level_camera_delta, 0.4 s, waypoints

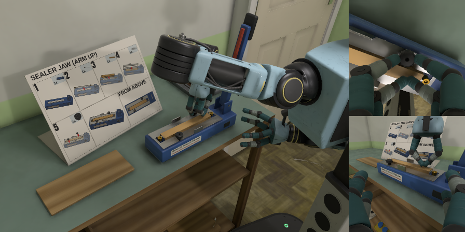R 259 665 803, -98 2 18, 18 -1 98, 112, tips 19 -66 131, 19 66 131, -19 66 131, -19 -66 131. L 111 673 891, 0 100 0, 48 0 88, 18, tips 19 17 131, 19 -17 131, -19 -5 127, -19 7 127. Base. Camera 757, 2 62 79, 100 -4 0

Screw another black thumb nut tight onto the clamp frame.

R500500500t500500500i500500500m500500500r500500500 L493500492500572499486t500485494i500523490m500510494r500490494 B500500500
